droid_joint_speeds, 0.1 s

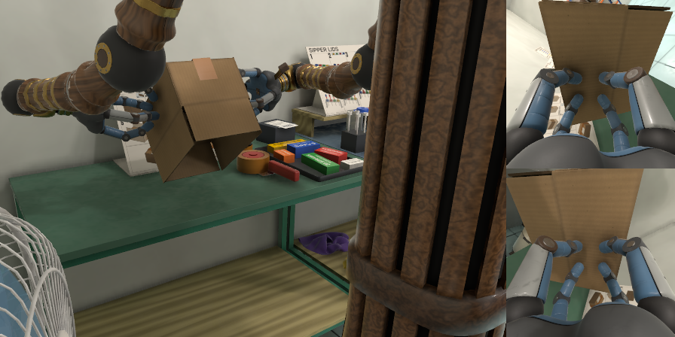R joints -9 16 31 72 68 -111 -15, 620 -101 1059, -3 98 -19, 99 5 9, 50, tips 0 -35 179, 34 1 178, 2 35 178, -34 0 179. L joints 19 27 -9 53 78 -112 -22, 642 132 1059, -22 -96 -19, -96 25 -10, 51, tips 0 35 179, 35 -2 178, 1 -35 179, -35 0 178. Torso joints 628. Base. Camera -370 621 1296, 73 -60 -33, -63 -78 1

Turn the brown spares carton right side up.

[-0.16, -0.20, 0.17, 0.04, 0.53, 0.20, 0.86, 0.69, 0.000, 0.000, 0.000, 0.000, 0.000, 0.000, 0.000, 0.000, 0.000, 0.000, 0.000, 0.000, -0.05, -0.20, 0.23, 0.07, 0.36, 0.04, 0.90, 0.71, 0.000, 0.000, 0.000, 0.011, 0.002, 0.002, 0.011, -0.006, -0.001, 0.000, 0.000, 0.000, 0.000, 0.000, 0.000, 0.00]
